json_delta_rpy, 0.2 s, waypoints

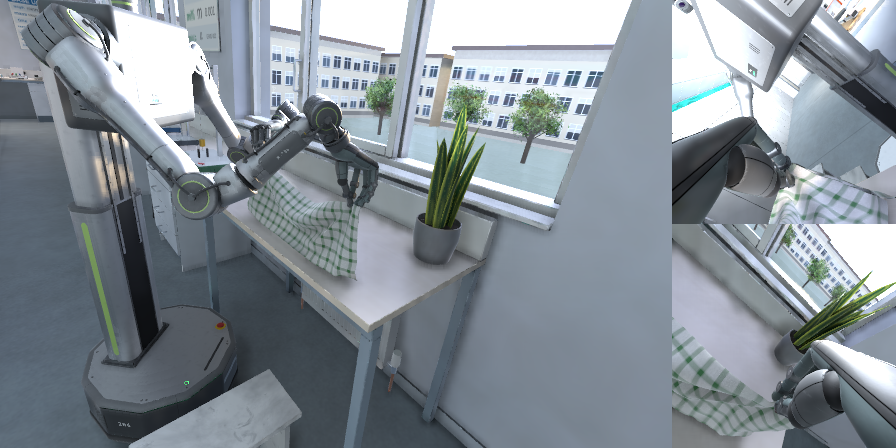R 739 -189 1091, 9 -9 -99, 71 71 0, 0, tips 15 47 148, 26 58 149, 3 58 149, -14 57 144, -33 60 130. L 375 187 1089, 8 -49 -87, 54 76 -38, 0, tips 19 -50 149, 26 -64 151, 2 -58 149, -15 -57 145, -33 -60 130. Camera 738 -1000 1380, -4 91 -41, 99 8 9

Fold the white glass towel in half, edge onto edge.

{"right": {"position": {"x": -13.6, "y": -34.1, "z": 20.0}, "rotation": {"roll": -0.8, "pitch": -0.6, "yaw": 0.5}, "thumb": {"thumb_x": 8.2, "thumb_y": 40.9, "thumb_z": -21.4}, "index": {"index_x": -4.2, "index_y": -23.1, "index_z": -11.8}, "middle": {"middle_x": 2.5, "middle_y": -12.2, "middle_z": -7.3}, "little": {"little_x": 0.1, "little_y": 0.0, "little_z": 0.0}}, "left": {"position": {"x": -16.8, "y": -34.4, "z": 20.8}, "rotation": {"roll": -4.2, "pitch": 2.9, "yaw": 0.4}, "thumb": {"thumb_x": 5.4, "thumb_y": -43.5, "thumb_z": -22.8}, "index": {"index_x": -4.1, "index_y": 27.9, "index_z": -12.0}, "middle": {"middle_x": 3.1, "middle_y": 10.4, "middle_z": -5.9}, "ring": {"ring_x": 0.0, "ring_y": -0.1, "ring_z": 0.1}, "little": {"little_x": 0.1, "little_y": 0.0, "little_z": 0.0}}}
